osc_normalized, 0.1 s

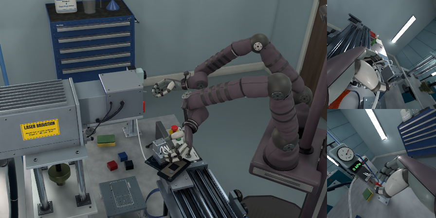R 766 63 1018, 46 81 -37, 87 -49 0, 20, tips 15 25 140, 21 59 141, 4 59 140, -12 60 136, -27 63 121. L 465 597 1134, 59 74 -31, 79 -61 3, 54, tips 14 -8 140, 24 -75 140, 6 -79 140, -9 -32 66, -22 -32 60. Camera -16 1635 2103, 35 -75 -56, -90 -44 3

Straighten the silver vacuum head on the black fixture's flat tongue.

[0.000, 0.000, 0.000, 0.000, 0.000, 0.000, 0.65, 0.000, 0.000, 0.000, 0.000, 0.000, 0.000, 0.000, 0.000, 0.000, 0.000, 0.000, 0.000, 0.000, 0.000, 0.000, 0.000, 0.000, 0.000, 0.000, 0.000, 0.000, 0.32, 0.000, 0.000, 0.000, 0.000, 0.000, 0.000, 0.000, 0.000, 0.000, 0.000, 0.000, 0.000, 0.000, 0.000, 0.000]
